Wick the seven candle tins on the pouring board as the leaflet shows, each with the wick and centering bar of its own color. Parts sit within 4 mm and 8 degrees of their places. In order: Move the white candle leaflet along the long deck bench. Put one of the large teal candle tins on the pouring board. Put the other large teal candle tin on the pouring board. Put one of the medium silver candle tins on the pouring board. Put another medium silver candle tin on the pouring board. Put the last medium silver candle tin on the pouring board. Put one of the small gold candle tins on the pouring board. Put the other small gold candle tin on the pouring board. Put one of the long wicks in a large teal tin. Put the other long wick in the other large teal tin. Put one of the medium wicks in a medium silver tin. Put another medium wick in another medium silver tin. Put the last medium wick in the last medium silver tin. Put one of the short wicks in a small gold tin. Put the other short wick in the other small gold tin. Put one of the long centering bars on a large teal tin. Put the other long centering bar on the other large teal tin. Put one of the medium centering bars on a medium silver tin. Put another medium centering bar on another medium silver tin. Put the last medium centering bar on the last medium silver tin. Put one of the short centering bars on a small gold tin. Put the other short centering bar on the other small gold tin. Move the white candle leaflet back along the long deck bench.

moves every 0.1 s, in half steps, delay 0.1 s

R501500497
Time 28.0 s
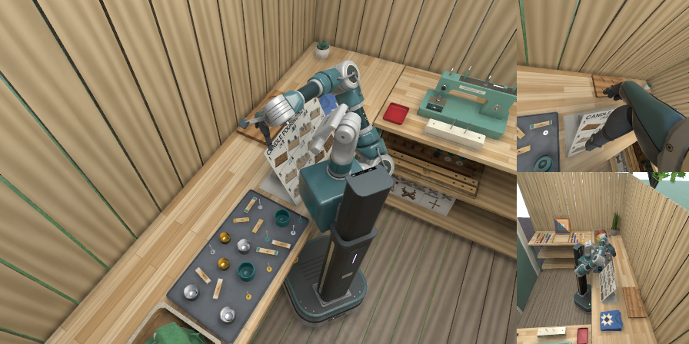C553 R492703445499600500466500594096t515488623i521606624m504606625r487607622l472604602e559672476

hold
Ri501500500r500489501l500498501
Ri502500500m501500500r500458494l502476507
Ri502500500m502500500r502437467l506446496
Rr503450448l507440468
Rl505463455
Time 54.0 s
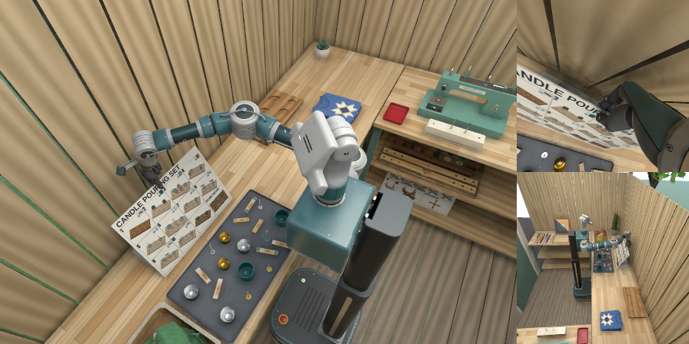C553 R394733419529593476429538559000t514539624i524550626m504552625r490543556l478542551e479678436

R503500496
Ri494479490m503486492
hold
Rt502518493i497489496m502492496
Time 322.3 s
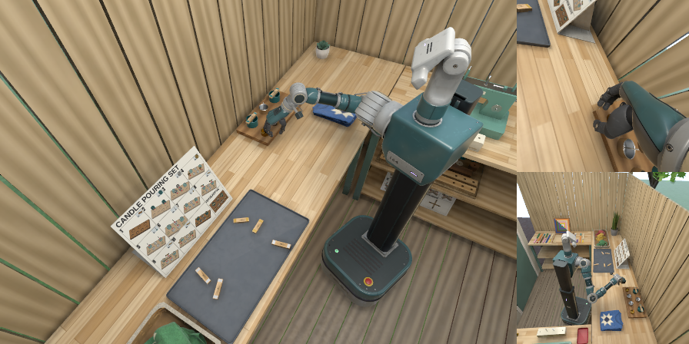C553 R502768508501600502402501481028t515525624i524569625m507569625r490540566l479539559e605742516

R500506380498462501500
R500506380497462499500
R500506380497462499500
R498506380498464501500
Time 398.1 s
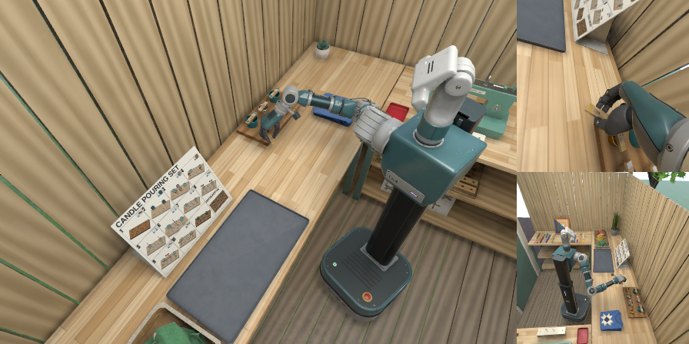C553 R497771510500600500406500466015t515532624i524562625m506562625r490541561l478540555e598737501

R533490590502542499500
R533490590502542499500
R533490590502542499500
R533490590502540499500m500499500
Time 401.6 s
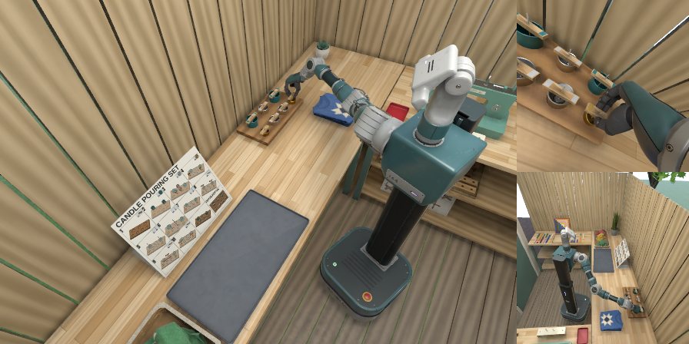C553 R526777589496600494414499551015t515532624i524562625m506562626r490541561l478540555e587729508

R499510496
R501504497502500499500
R503502501507500495500
R501502497515500490500
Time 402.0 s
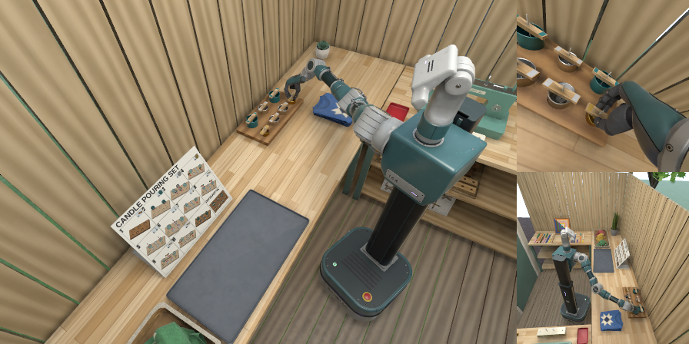C553 R525780589493599490414499551015t515532624i524562625m506562626r490541561l478540555e585729508

R496502491523500487500
R497502488518500491500
hold
hold
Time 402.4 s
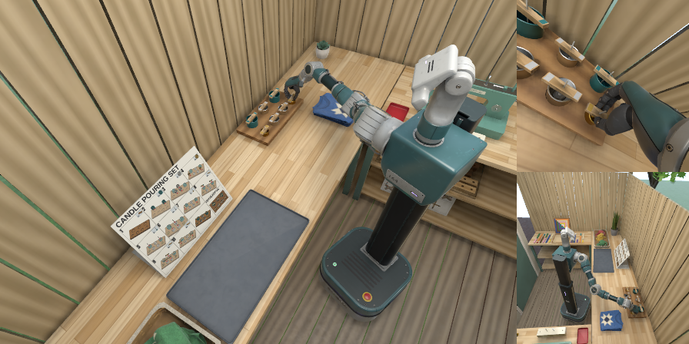C553 R525781589500600502414499551015t515532624i524562625m506562626r490541561l478540555e589732506

R499500498
hold
R500498496
R500494496
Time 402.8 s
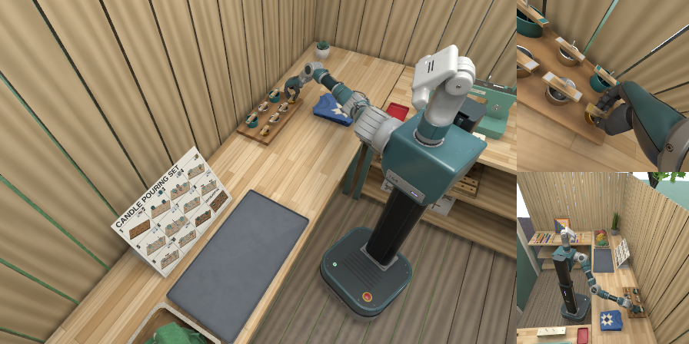C553 R525781589500600502414499551015t515532624i524562625m506562625r490541561l478540555e589732506

R499494496t500502500i500498500
R499494496t501500500i500499500m500499500
Rt500499500i500501500m500501500
Rt500499500i500502500m500502500
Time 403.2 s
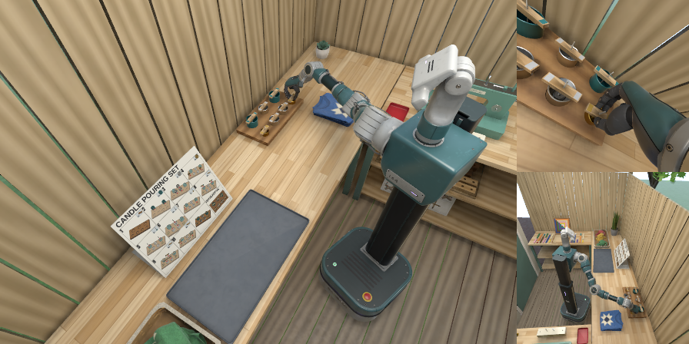C553 R525780589500600502414499551016t515531625i524562626m506562626r490541561l478540555e589732506

Rt500498500i500503500m500503500
hold
Rr500500502l500500501
Rr500499503l500500502
R499494496
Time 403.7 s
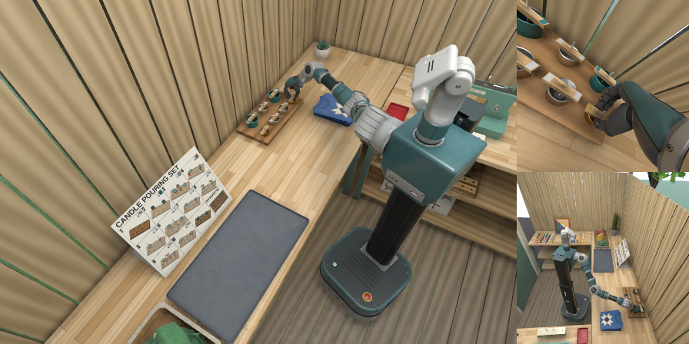C553 R525780589500600502414499551021t515529625i524565626m506565626r490541561l478540555e589732506

R499488496r500500502l500500502
R500472496r500500502
R500454496r500500502
R500428496t500495500i499504500m500504500
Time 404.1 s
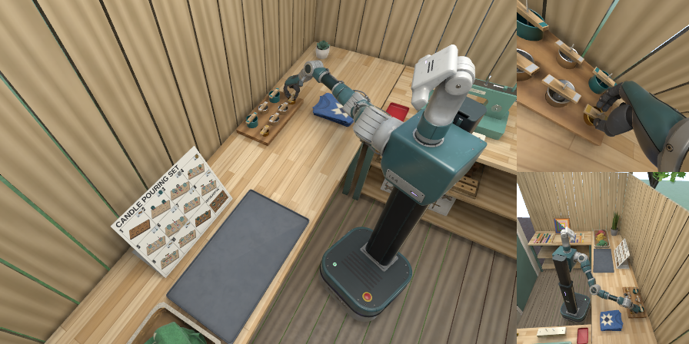C553 R525778589500600502414499551021t515529625i524565626m506565626r490540564l478540558e590731506

R499404496t500490500i499510500m500510500l501499501e498474516
R500386494500492500500t500485500i500515500m500515500e480478514
R498380490497480499500t500485500i500515500m500515500e462472519
R500386485496470500500l500499501e459464523
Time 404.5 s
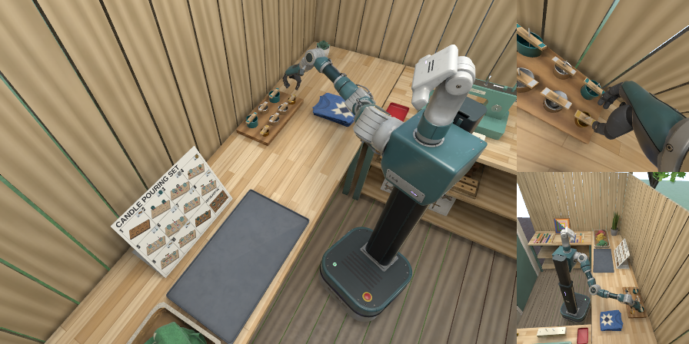C553 R525760588500600503413499550040t515520625i524575626m506575626r490540566l479540559e591727508

R501396480496468500500m500504499e469454525
R502416478498474501500
R500440478
R502466482
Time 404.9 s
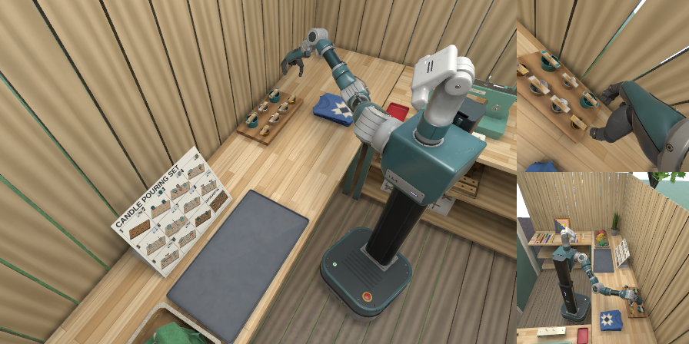C553 R525740585500600500405500532059t515510625i524584626m506584625r490540566l478539560e586720512

hold
hold
hold
hold
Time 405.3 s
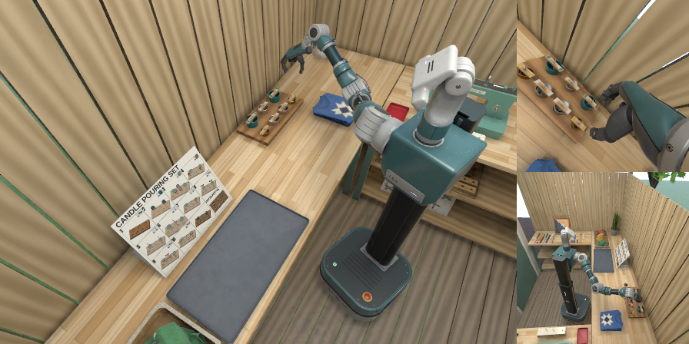C553 R526736583500600500405500530060t515509625i524584626m506584625r490540566l478539560e587720513

hold
B504502498
B510505495
B519508491
R499496492500498500500 B527511488
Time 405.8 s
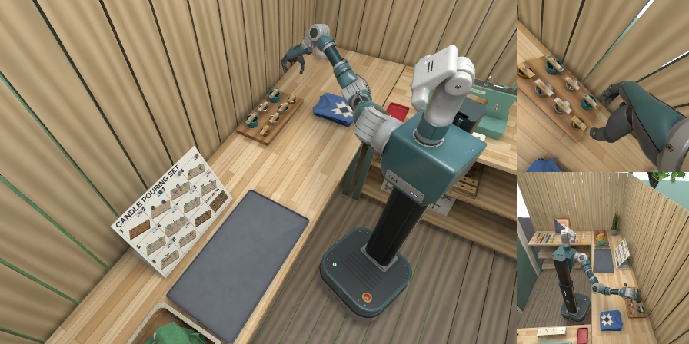C553 R526736583500600500405500531060t515509625i524584626m506584625r490540566l478539560e587719511

B536514484
B543518480
B549520477
B554522475
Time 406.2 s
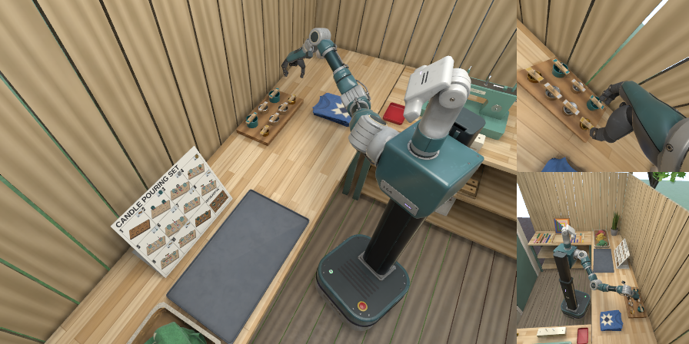C553 R526736574500600500406500534060t515509625i524584626m506584625r490540566l478539560e584719500

B559523473
B563525471
B566527469
B569528468
